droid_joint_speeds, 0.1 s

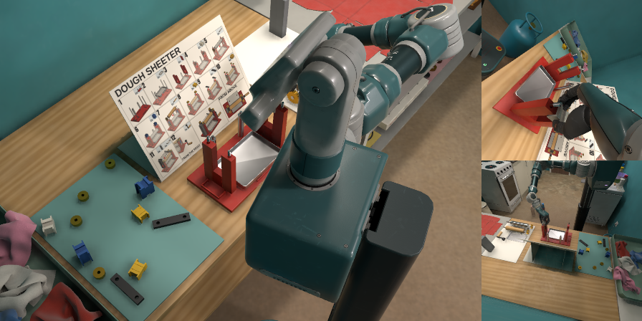R joints 83 113 -116 99 140 -48 -126, 290 -488 166, 34 -10 -93, 30 95 1, 22, tips 15 27 124, 24 64 125, 7 65 125, -10 43 56, -22 42 51. Torso joints 841. Base. Camera -39 460 1220, 25 -55 -80, -91 -41 0

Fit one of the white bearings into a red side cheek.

[0.03, -0.05, -0.10, -0.04, 0.05, 0.06, -0.07, 0.92, 0.000, 0.000, 0.000, 0.000, 0.000, 0.000, 0.000, 0.000, 0.000, 0.000, 0.000, 0.000, 0.000, 0.000, 0.000, 0.000, 0.000, 0.000, 0.00]
